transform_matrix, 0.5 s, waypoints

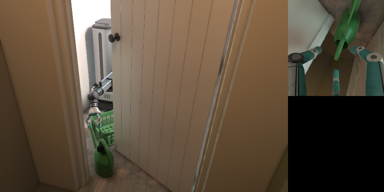R 79 -890 322, 34 -66 -67, 90 44 3, 84, tips 0 -50 146, 43 25 146, -43 25 146. Camera 750 -2188 1435, -19 84 -50, 97 25 5
matrix: -0.274 0.898 0.344 0.079 0.610 0.438 -0.660 -0.890 -0.744 0.029 -0.668 0.322; gripper: 0.084; thumb: 0.000 -0.050 0.146; index: 0.043 0.025 0.146; middle: -0.043 0.025 0.146

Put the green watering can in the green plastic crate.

matrix: -0.401 0.746 0.531 0.145 0.418 0.665 -0.619 -0.948 -0.815 -0.026 -0.579 0.344
